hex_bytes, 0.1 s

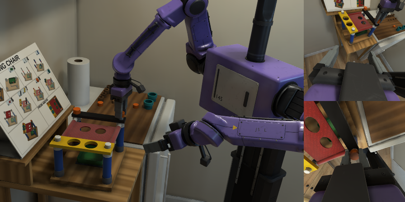R -72 690 1280, 0 100 0, 37 0 93, 28. L 68 595 940, -61 57 55, 67 0 75, 94. Base. Camera 1735, 3 44 90, 100 -7 0

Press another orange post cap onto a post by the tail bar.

7FF80180E800800800FFF800800800800800800000800800800
